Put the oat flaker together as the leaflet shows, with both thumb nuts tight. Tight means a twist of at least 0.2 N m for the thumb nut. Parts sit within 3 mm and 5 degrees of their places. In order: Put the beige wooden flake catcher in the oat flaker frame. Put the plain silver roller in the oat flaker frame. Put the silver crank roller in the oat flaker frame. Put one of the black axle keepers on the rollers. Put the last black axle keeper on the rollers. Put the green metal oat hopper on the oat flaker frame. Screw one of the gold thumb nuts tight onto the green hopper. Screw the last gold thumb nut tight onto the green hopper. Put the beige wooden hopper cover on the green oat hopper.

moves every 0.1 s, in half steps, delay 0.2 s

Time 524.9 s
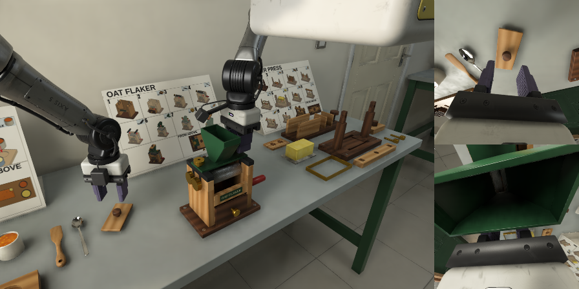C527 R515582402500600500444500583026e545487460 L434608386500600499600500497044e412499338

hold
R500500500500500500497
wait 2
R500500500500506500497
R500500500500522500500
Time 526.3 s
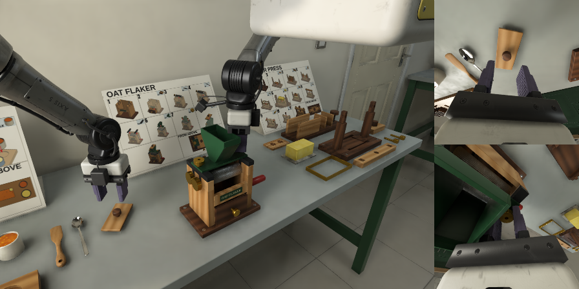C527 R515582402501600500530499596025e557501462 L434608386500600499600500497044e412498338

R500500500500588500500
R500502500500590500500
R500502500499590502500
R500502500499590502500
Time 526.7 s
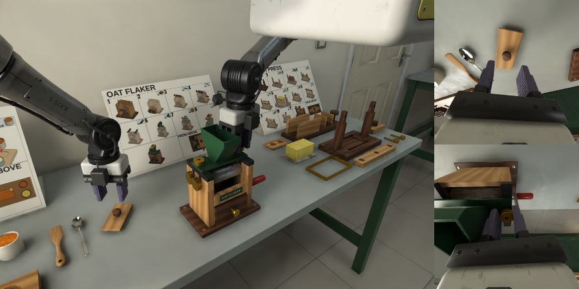C527 R515582402501600500583499556025e564510461 L434608385500600499600500497044e412498338

R500500500500590500500
R500500500500588500500
R500502500500588500500
R500502500500590500500
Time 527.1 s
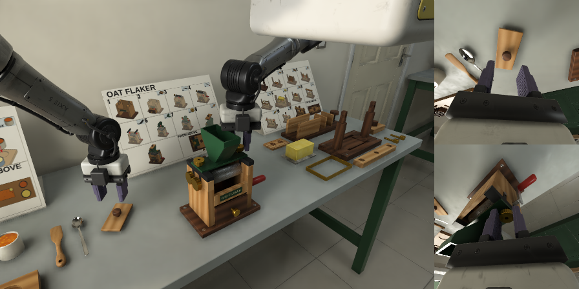C527 R515582401500600500600500500025e569517459 L434608386500600499600500497044e412499338

R500502500500590500500
R500500500500588500500
R500500500500588500500
R500500500500590500500
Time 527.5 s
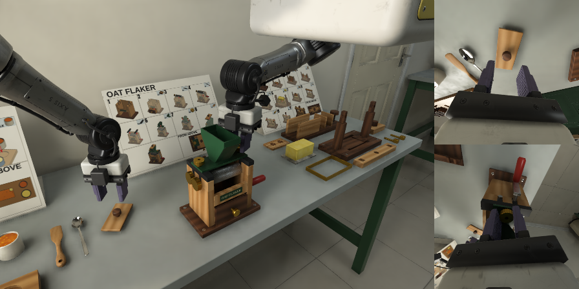C527 R515582401500600500578500438025e575525455 L434608386500600499600500497044e412498338

R500502500500590500500
R500502500499588502500
R500502500500588500500
R500500500500590500500
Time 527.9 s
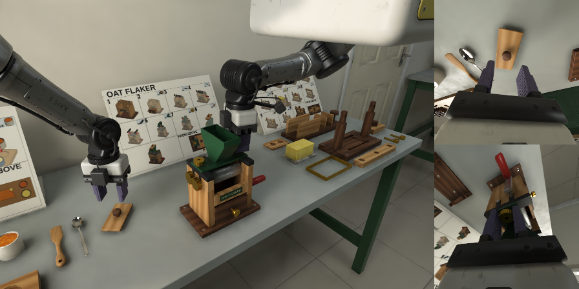C527 R515582401500600499514499401025e582536448 L434608385500600499600500497044e412498338

R500500500500590500500
R500500500500588500500
R500502500500584500500
R500502500500566500500
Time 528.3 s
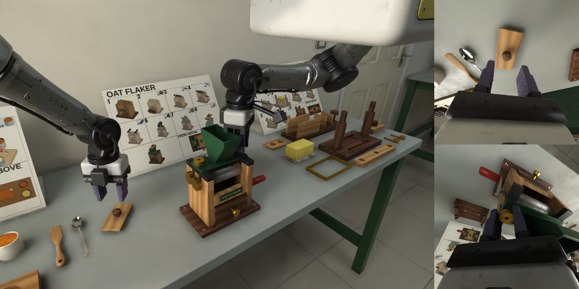C527 R514582402500600500450499414025e586543440 L434608385500600499600500497044e412499338

R500500500500546500500
R500500500500522500500
R500500500500506500500
hold
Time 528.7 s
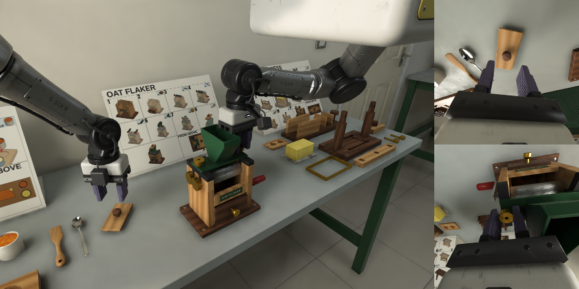C527 R514582402499600500417499444025e588548435 L434608386500600499600500497044e412499338

hold
R500500500500500500507
hold
hold
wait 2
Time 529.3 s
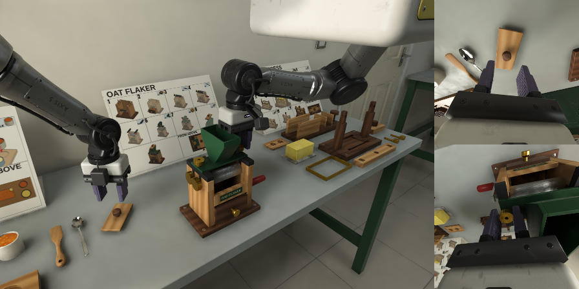C527 R514582402499600500417499444025e588548435 L434608386500600499600500497044e412499338

hold
R500498500
R500490500e494488508
R500484500
R500486500e491484518
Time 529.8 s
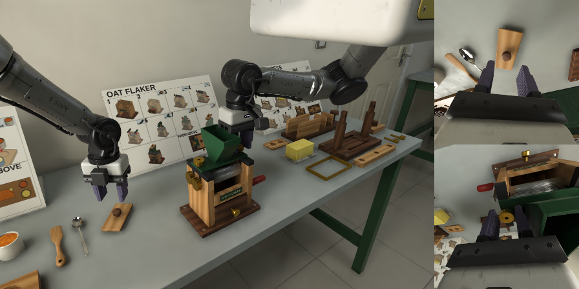C527 R514582402499600500417499444032e588548435 L434608386500600499600500497044e412499338

R501492498500492500500e487480527
R500494500500474500500e481464543
R499498502500450500500
R499500502500422500500
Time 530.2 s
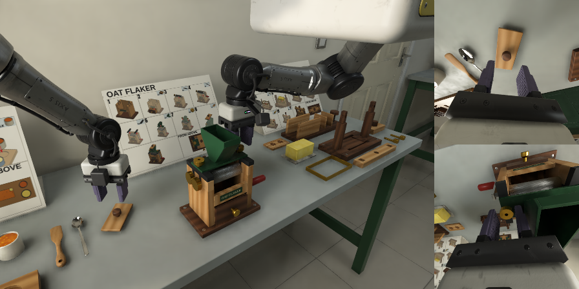C527 R515579401499600500420500440032e585542441 L434608385500600499600500497044e412498338

R501500498500404500500
R500498500500398500500
R498500499500396500500
R498500499500396500500
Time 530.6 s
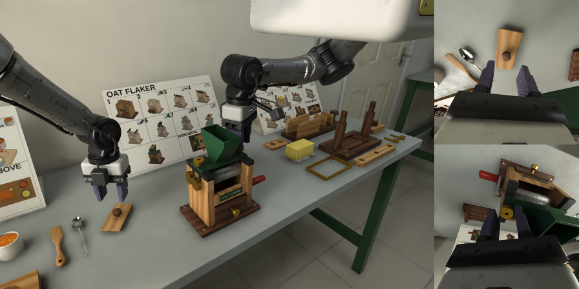C527 R515579402499600500468500405032e581533450 L434608386500600499600500497044e412498338

R500498500498396499500
R500498500498396499500
R500500500500396500500e467450528
R500500500500396500500
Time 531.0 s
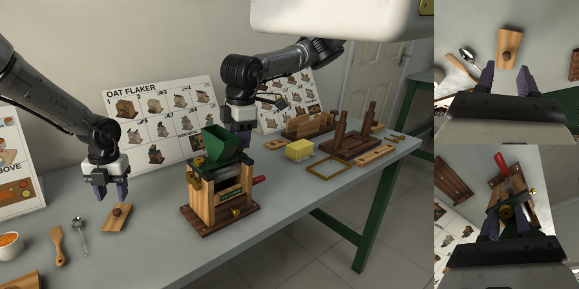C527 R514579401500600499544500410032e574523456 L434608386500600499600500497044e412498338

R500500500500396500500e476462515
R500500500500396500500
R500500500498396499500
R499498502498396499500
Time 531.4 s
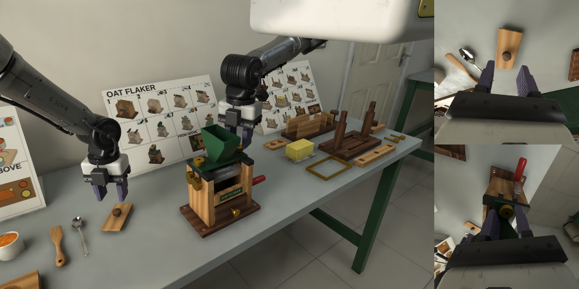C527 R515579401500600500595500468032e568514460 L434608386500600499600500497044e412498338

R498498499500396500500
R499500497500396500500
R500500500500396500500
R500500500500396500500
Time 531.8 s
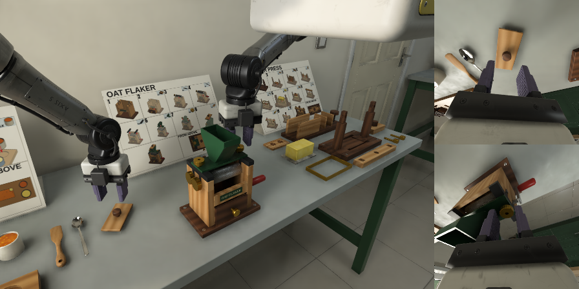C527 R515579401500600500593500536032e562506462 L434608386500600499600500497044e413498338

R500498500500396500500
R500498500500396500500
R498498499500396500500
R500500500500396500500
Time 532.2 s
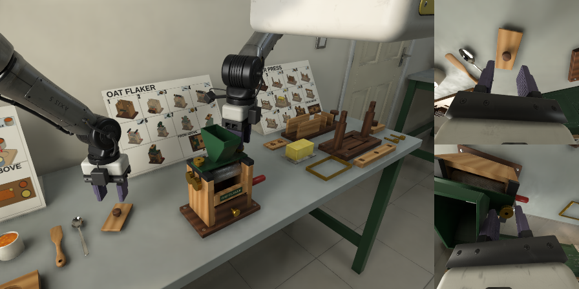C527 R515579402500600500532500595031e553493462 L434608386500600499600500497044e413498338

R499500502501404498500e482478495
R500500500501422498500
R500500500500446500500
R499500502500474500500
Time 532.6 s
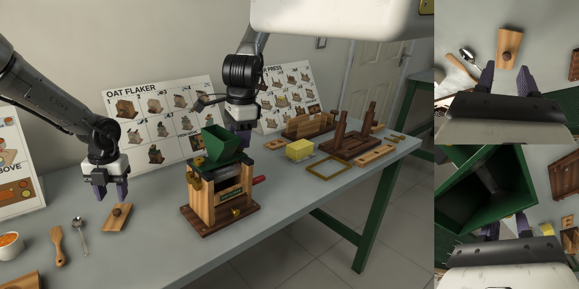C527 R515579402500600501460499591032e547487461 L434608386500600499600500497044e413498338

R500502500
R501506498500500500500
R500510500
R500512500
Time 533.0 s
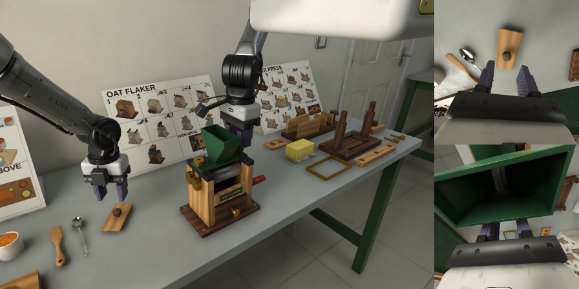C527 R515579402500600501444499583032e546486460 L434608386500600499600500497044e413498338

R500510500
hold
hold
R500500500500500500497
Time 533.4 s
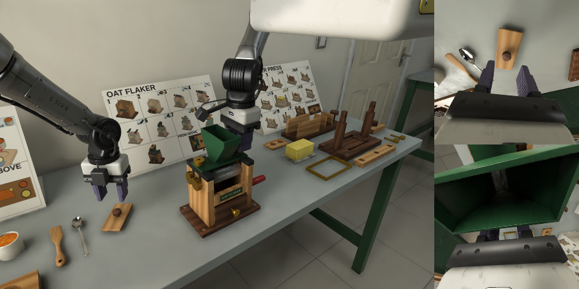C527 R515581402500600501444499583032e546487460 L434608386500600499600500497044e413498338

hold
hold
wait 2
R500500500500500500497
hold
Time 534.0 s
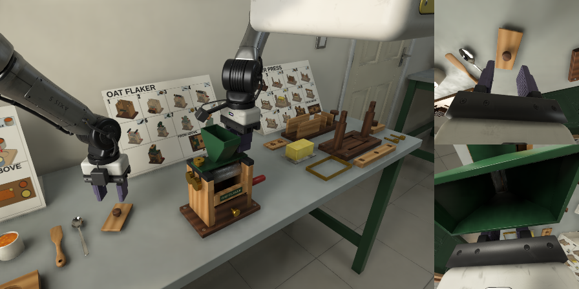C527 R515581402500600501444499583029e546487460 L434608386500600499600500497044e413498338

R500500500500500500497
hold
R500500500500500500497
hold
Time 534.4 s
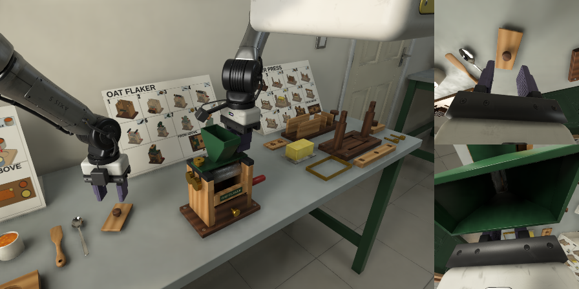C527 R515581402500600501444499583025e546487460 L434608386500600499600500497044e413498338

hold
R500500500500506500497
R500500500500522500500
R500502500500542500500
R500502500500566500500
R500502500500582500500
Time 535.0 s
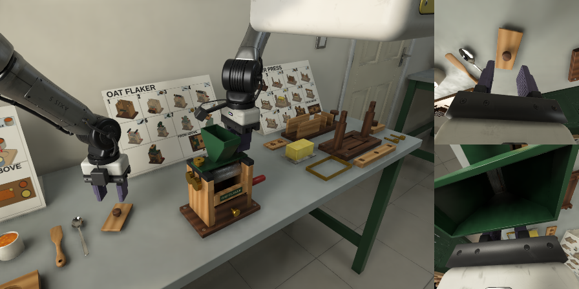C527 R515581402500600501458499591025e548490461 L434608386500600499600500497044e413498338

R500502500500590500500
R500502500499590502500
R500500500499590502500
R500500500500590500500
